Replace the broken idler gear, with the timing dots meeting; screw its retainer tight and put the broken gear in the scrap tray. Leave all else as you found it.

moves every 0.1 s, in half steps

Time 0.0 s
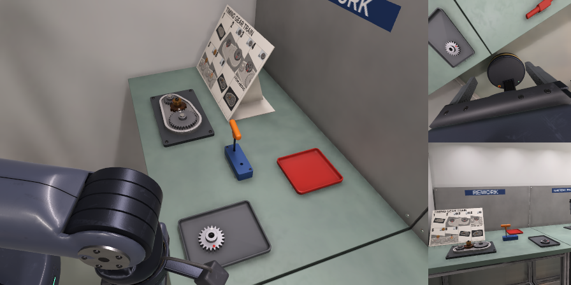C544 R480613284500600500506500400110e399528286

R498500499
B502503502
B506511507
B512521514
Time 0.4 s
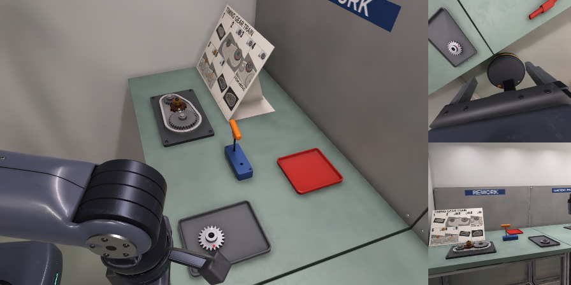C544 R480613286500600500507500400110e400528289

B518532521
B522541527
B525548531
R499498502 B528553534
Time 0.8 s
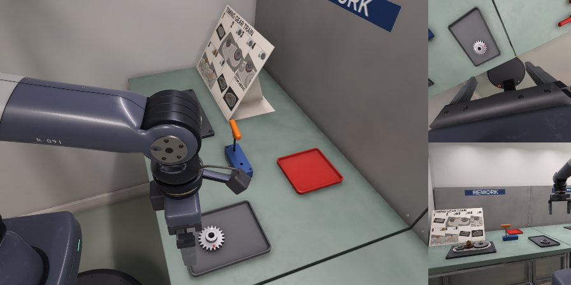C544 R489613318500600500516500401110e408528310

B530554535
B530556536
B529554535
B527550533
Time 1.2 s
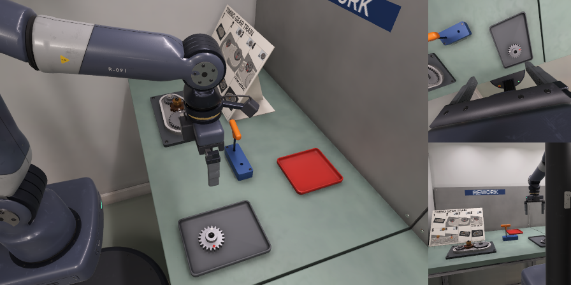C544 R496612357500600500527500404110e416528339

B524544529
B519535523
B514526517
B509516511
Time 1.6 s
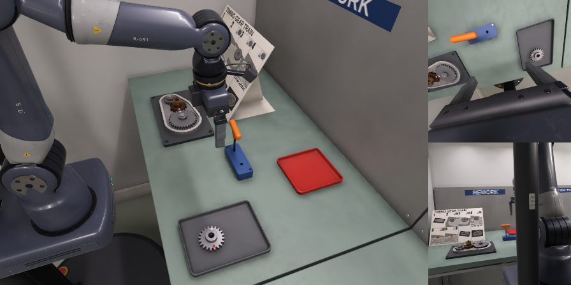C544 R498613380500600500533500406110e419528360

hold
hold
hold
hold
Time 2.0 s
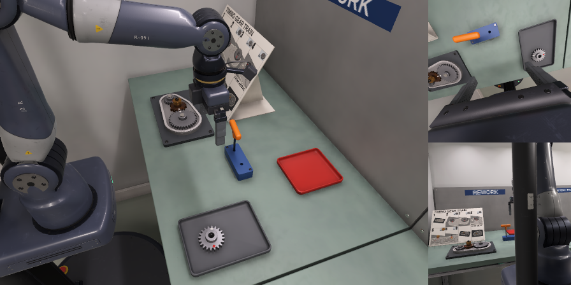C544 R498612381500600500533500406110e420528361

hold
hold
R500500500500502500500
R502502501500506500496
R504504505500512500500
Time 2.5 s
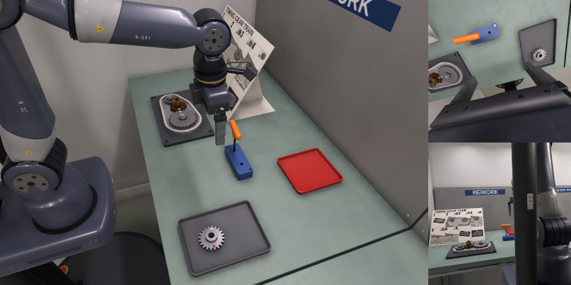C544 R498613381500600500530500405106e420528362

R504504508500518500493
R506508512500524500500
R509510514500528500494
R511512515500532500500
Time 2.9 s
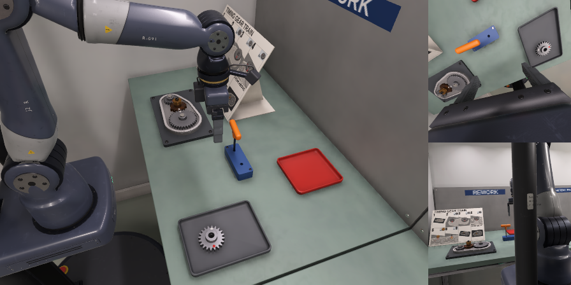C544 R500615384500600500511500401097e423529363

R513512517501534498495
R513514517501536498500
R511512518500536500495
R510512517500536500500
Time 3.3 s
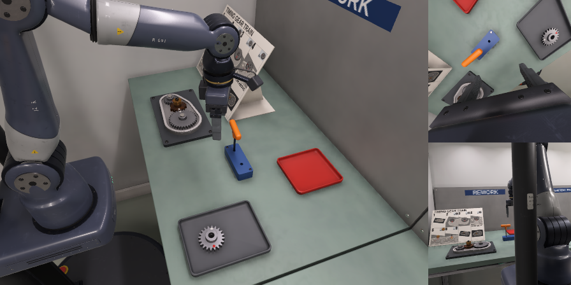C544 R503618389500600500483500401087e426530365

R510512517500536500494
R510512517500536500500
R511514518500536500495
R513512517501536498500
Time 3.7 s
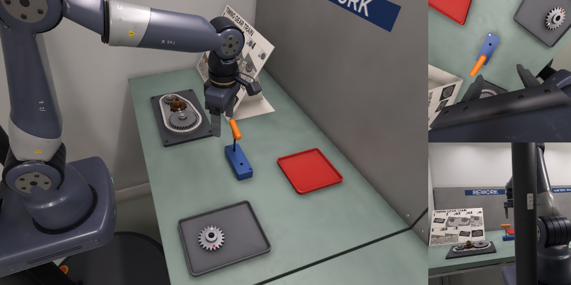C544 R505621393500600499457499410076e430532367

R513512517501536498495
R511514518500536500500
R510512517500536500494
R510512517500536500500
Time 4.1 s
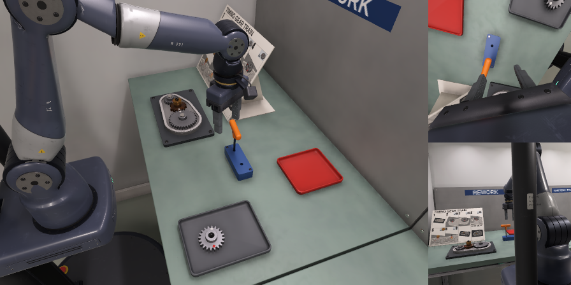C544 R508624397500600499433499425064e434533369

R510512517501536498495
R511512518501536498500
R513512517500536500495
R513512517500536500500
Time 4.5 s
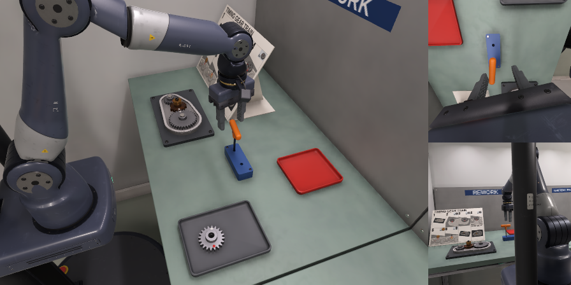C544 R511627401500600499415499447054e438535372

R511514515500536500495
R509512514501534498500
R509510514501530498500
R508506513500524500500
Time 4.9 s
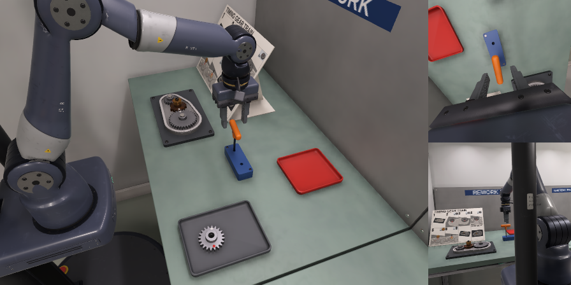C544 R513630405500600500405500469049e441538374

R506506509500518500497
R502504504500512500500
R499502502502508501500
hold
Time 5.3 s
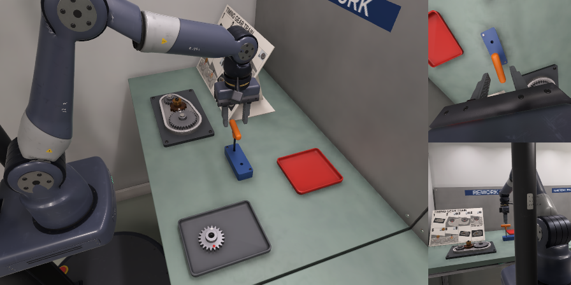C544 R514631406499600500403499477046e442539375

R500500500501502498500
hold
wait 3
R498498496
R498496496
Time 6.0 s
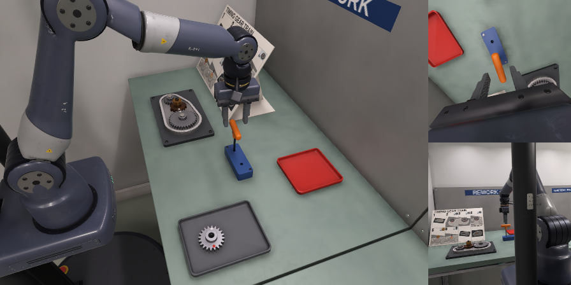C544 R514631406500600500402500478046e442538375

hold
hold
hold
R497504498500500500503
R497510498500500500497
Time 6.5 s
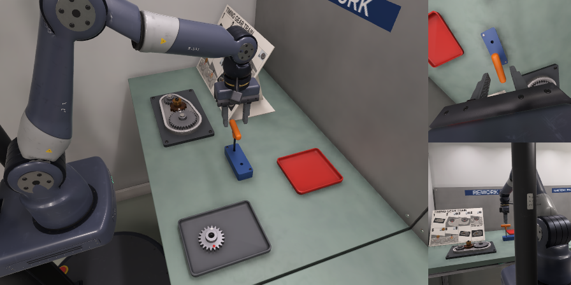C544 R513631406500600500402500478049e442538375

R498520499
R500528500500500500496
R498536499
R498542499500500500497
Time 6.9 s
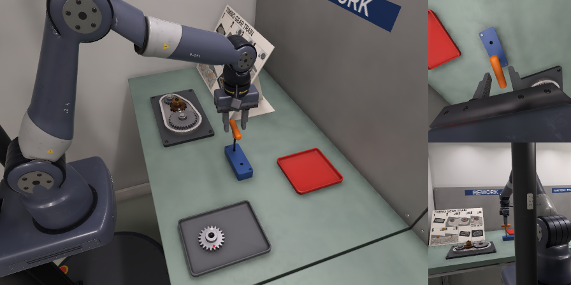C544 R513636406500600500402500478040e444540376

R500544497
R500540497
R500536497
R498532499500500500497
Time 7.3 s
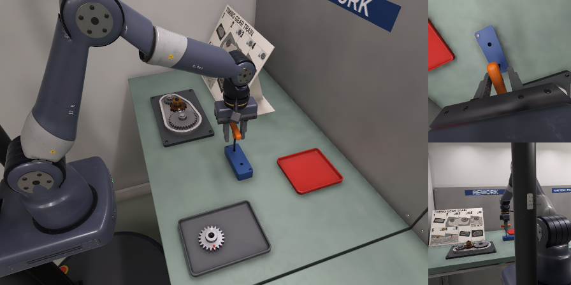C544 R514646406500600500402500478037e448542377

R498522499500500500507
R498512499
R498504499
hold
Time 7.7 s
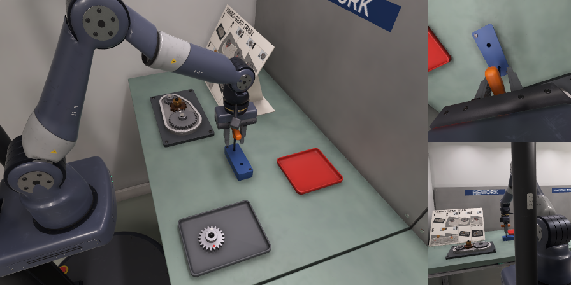C544 R513650406500600500402500478034e449544378

hold
R498498499500500500466
hold
hold
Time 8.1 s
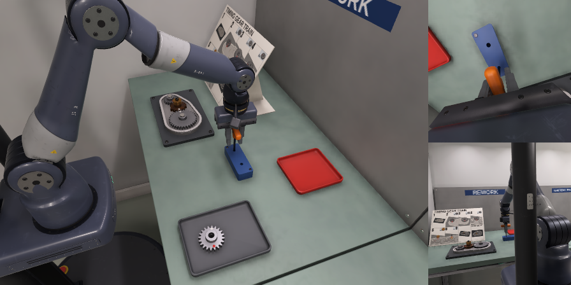C544 R513650406500600500402500478020e449544378

hold
hold
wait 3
R500494497
R500488497
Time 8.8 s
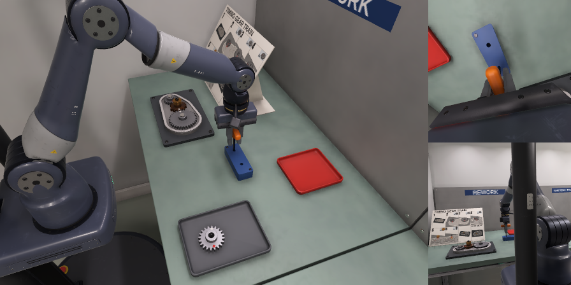C544 R513650406500600500402500478017e449544378

R498478499
R498468499
R500458500
R500452500
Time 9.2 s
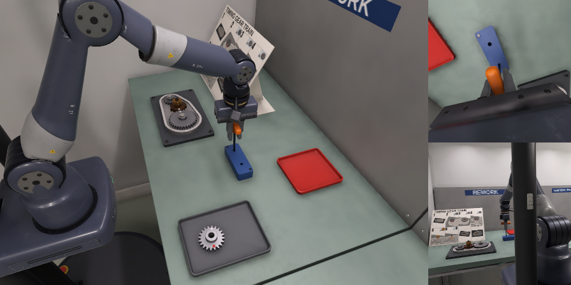C544 R514643406500600500402500478017e447542377

R493450502
R487452511500502500500
R476460527500506500500
R463474540500508500500
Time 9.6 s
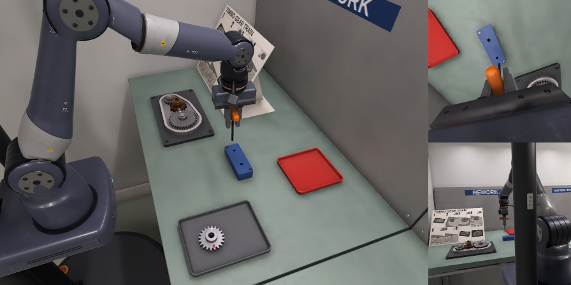C544 R511633409500600500402500480017e442539376

R454484553500508500500
R449490559500510500500
R444492563500510500500
R442492562502510501500
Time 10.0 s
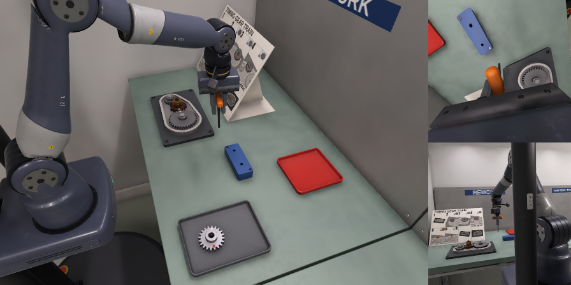C544 R500631422500600499401500487017e436537380

R445492561502512501500
R446490560502512501500
R445490561500510500500
R445490561500510500500
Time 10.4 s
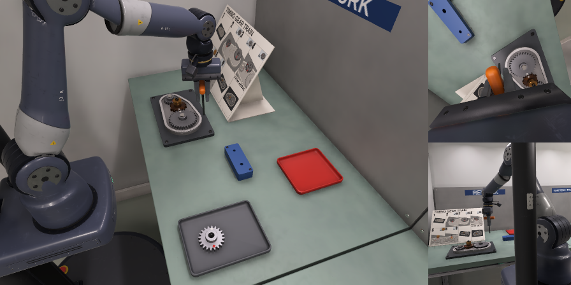C544 R488629435500600499400500496017e431536384

R444490563503510500500
R445490561503512500500
R446490560500512500500
R449494559499510502500
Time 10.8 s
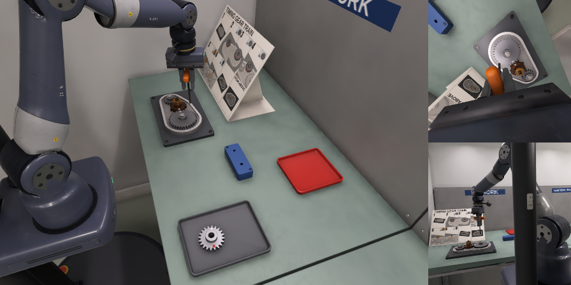C544 R477628448500600500400500503017e426536389

R451500556502508501500
R455508549502508501500
R463512540500506500500
R472514529500504500500
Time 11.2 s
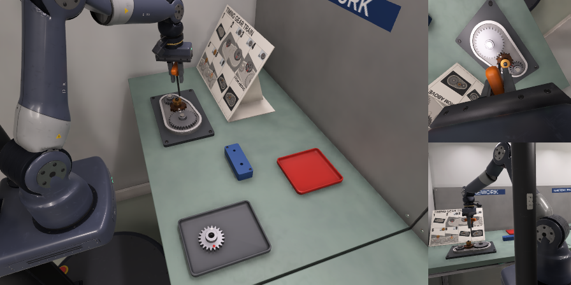C544 R466629461500600499401500510017e424538395

R481510519
R490504510503502500500
R495502504
hold
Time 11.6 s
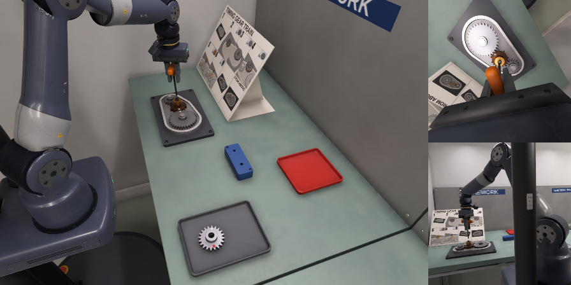C544 R464631464500600500401500512017e424539397

hold
hold
hold
R500498497500496500500
R500498497500492500500
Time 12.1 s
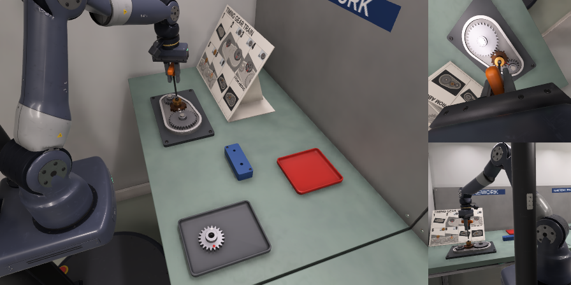C544 R463631464500600500401500510017e424539397

R498500499500484500500
R498502499500478500500
R500504497500472500500
R500504497500468500500
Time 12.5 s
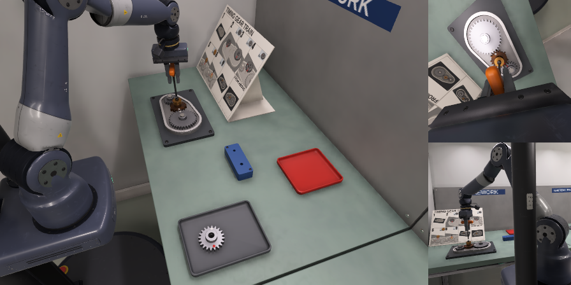C544 R463632464500600500400500491017e424539398

R500504500500468500500
R500504500500468500500
R500504497500470500500
R500504497500476500500
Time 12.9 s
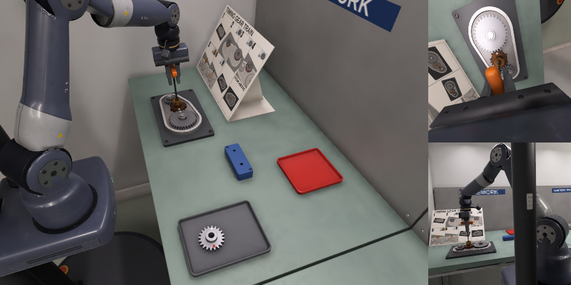C544 R463633464500600500405500468017e424539398

R500502497500484500500
R500500497500490500500
R500498497500494500500
hold
